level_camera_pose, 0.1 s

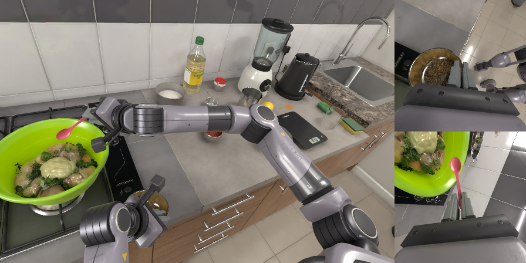R -215 410 447, -78 44 44, -54 -83 -11, 11. L 2 539 242, 43 80 43, 69 2 -72, 8. Camera 624, 12 68 72, 99 -17 0
R446602362422544544446417489011 L500635311543580543569502428008

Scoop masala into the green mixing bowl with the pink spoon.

R453601358429555544439421501000 L500634311543580543569502428000
